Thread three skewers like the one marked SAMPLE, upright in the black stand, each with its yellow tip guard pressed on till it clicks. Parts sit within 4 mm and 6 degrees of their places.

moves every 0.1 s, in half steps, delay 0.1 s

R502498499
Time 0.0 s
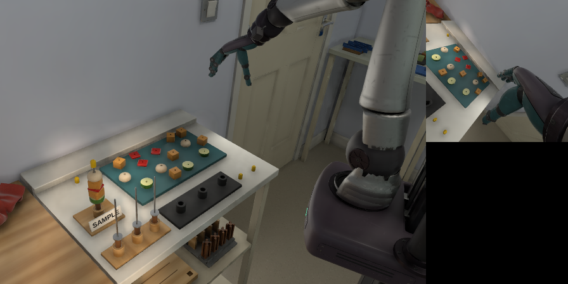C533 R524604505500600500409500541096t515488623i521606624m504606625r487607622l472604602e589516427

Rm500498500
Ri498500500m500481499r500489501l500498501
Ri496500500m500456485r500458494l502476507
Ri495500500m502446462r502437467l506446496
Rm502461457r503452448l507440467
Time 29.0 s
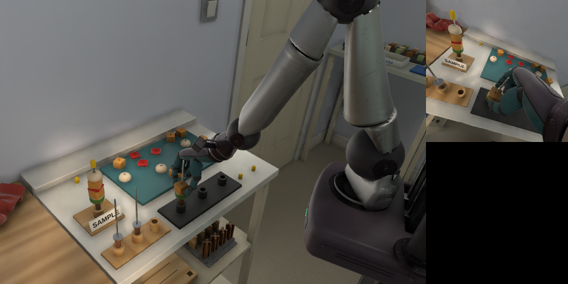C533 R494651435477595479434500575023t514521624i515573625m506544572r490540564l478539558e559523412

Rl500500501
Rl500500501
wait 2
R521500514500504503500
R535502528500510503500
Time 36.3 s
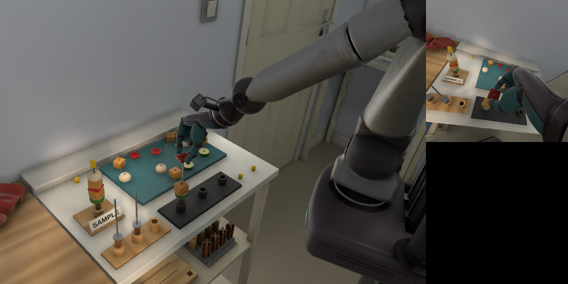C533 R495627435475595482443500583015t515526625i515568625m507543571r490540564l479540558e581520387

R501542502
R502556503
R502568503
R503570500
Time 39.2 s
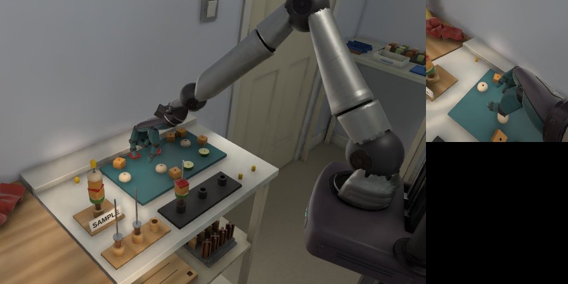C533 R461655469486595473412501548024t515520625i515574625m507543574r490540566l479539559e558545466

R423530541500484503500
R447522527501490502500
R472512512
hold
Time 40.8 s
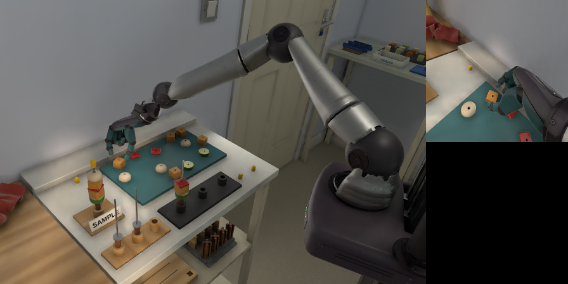C533 R445661478489595472407500538024t515520625i515574625m507543574r490540566l479539559e554567480

R502528499
R502534499500496500500t500506500i500495500
R503532498
R503524498t500506500i500495500
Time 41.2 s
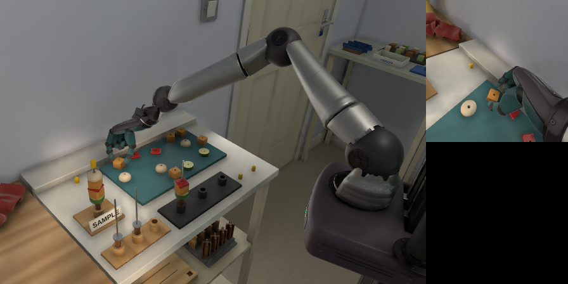C533 R445665477489595471407500536022t515521625i515573625m507543574r490540566l479539559e553571482

R502512499t500505500i500495500
Rt500505500i500495500
Rt500501500i500499500
Rt500505499i501495499m500500499
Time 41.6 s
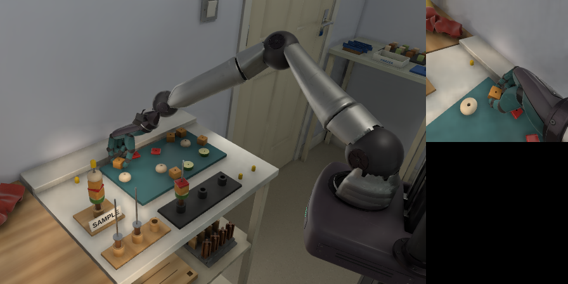C533 R445668477489595471406500535013t516527625i515567626m507543574r490540566l479539559e553573482

Rt500510497i501491497m500500497r500500497l500501498
Rt500512497i501488497l501500497
Rm500500497r500500497l501501497
Rt501512497m500500497r500500497l501501498
R503500500m500500497r500500497l500500498
Rm500500497r500500497l500500498
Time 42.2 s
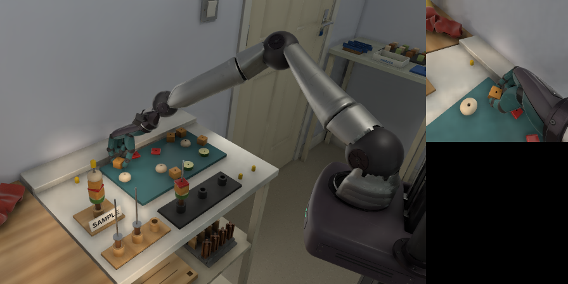C533 R445668477489595471406500535012t515528625i515566625m507544570r490540562l479540556e553573482

hold
Rm500500497r500501497l500501498
hold
Ri502488497m500500497l500501498
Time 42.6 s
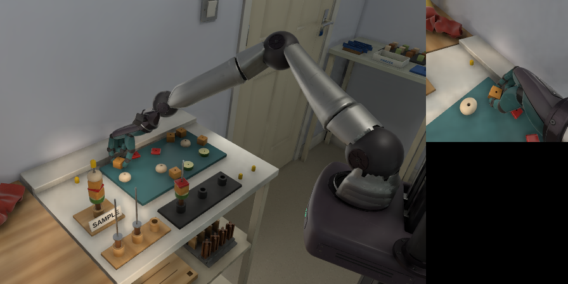C533 R445668477489595471406500535012t515528625i515566625m507544566r490541558l479541553e553573482

R502496499m500501498r499501499
R502490499
R502478499
R502466499m500501499r500501499l500501499
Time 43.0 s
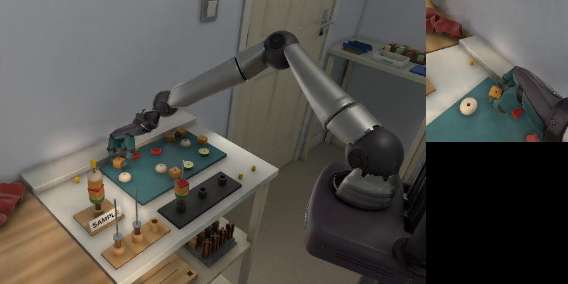C533 R445667477489595471406500535012t515528625i515566625m507544564r490542557l478541552e553573482

R511454494
R525446483
R545440469
R560434457500502500500
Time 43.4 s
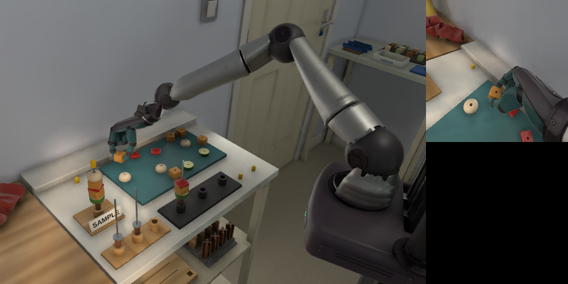C533 R447660476489595471406500535013t515528625i515566625m507545563r490542556l478542551e555567481

R574432446
R584428435499504498500
R592428432
R596428428499504498500
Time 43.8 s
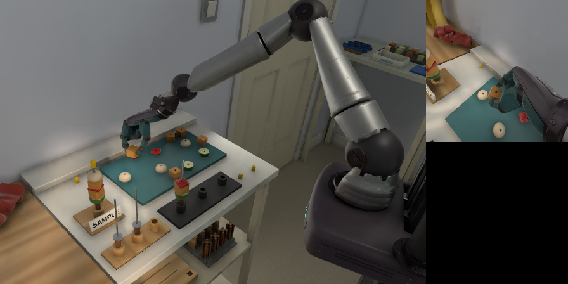C533 R460648466488595471407500537013t515528625i515566625m507545563r490542556l478542551e563550475

R598430427
R598430427500504500500
R596434428
R592436432500502500500
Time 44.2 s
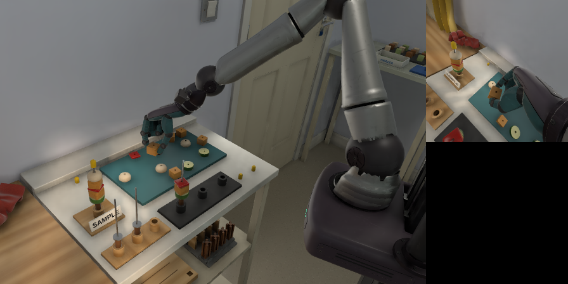C533 R476636454487595472408500539013t515528625i515566625m507545563r490542556l478542551e575533462

R582444437497502500500e586452444
R573452444497502500500e579464452
R559462455e566474460
R543474468e547482470
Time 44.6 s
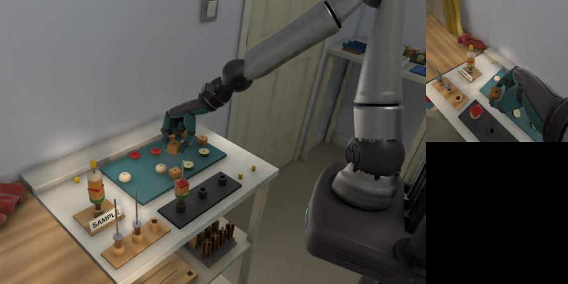C533 R490626444487595471409499541013t515528625i515566625m507545563r490542556l478542551e590523450

R527484479499500498500e527492483
Re513498494
hold
hold
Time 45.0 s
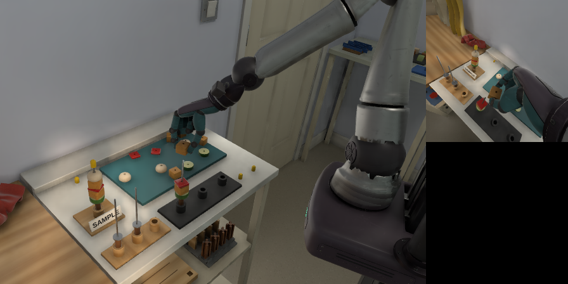C533 R494624440487595471409500541013t515528625i515566625m507545563r490542556l478542551e596520445

hold
R502500490
R505500481
R506502472
R504504473
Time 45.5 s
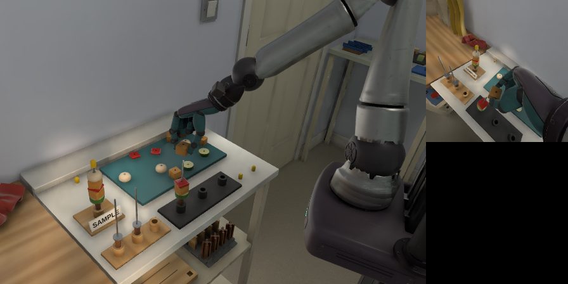C533 R494624439487595471409501541013t515528625i515566625m507545563r490542556l478542551e596520445

R504510479
R503514488
R501520494
R502524499
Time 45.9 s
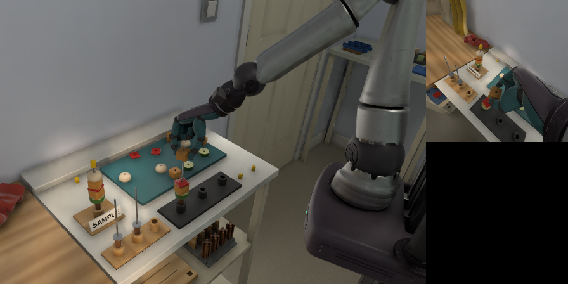C533 R495626435487595471409500541013t515528625i515566625m507545563r490542556l478542551e594519441

R502536499
R503548500
R502560499
R503564500
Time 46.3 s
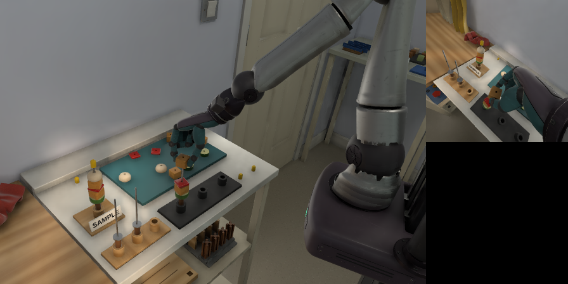C533 R495633435487595471409501541013t515528625i515566625m507545563r490542556l478542551e585520441

R503556500
R501542502t500509498i501491498
R501526502t500503499i500497499
R503516500t500499500i500501500
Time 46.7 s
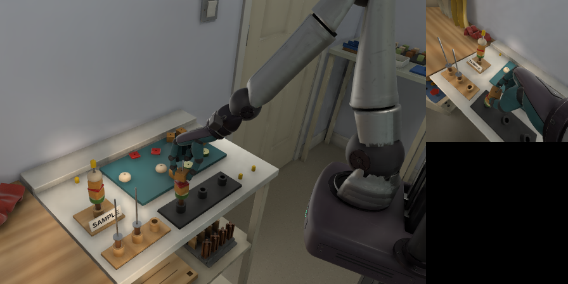C533 R495642435487595470409501541013t515528625i515566625m507545563r490542556l478542551e578521440

Rt500497500i500503500
Rt500495500i500505500
Rt500493500i500506500m500499505r500500503l501498502
Rt500496500i500503500m500498507r500499504l500499503
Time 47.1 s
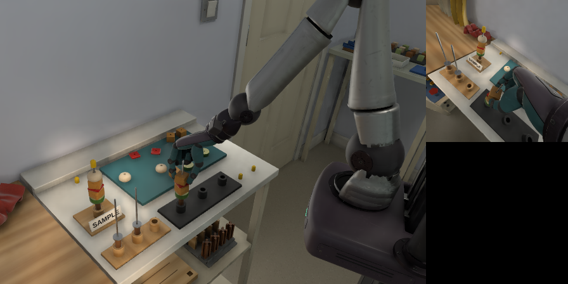C533 R495644435487595471409500541018t515525625i515570625m507545563r490542556l478542551e575522440

Rm499498507r500500505l500499504
R502498503t500496500i500503500m499500506r500500504l500499503
R506502513500496500500r500500504l501497504e504504515
R508506529500492500500m500500502r500500502l501498503e512512544
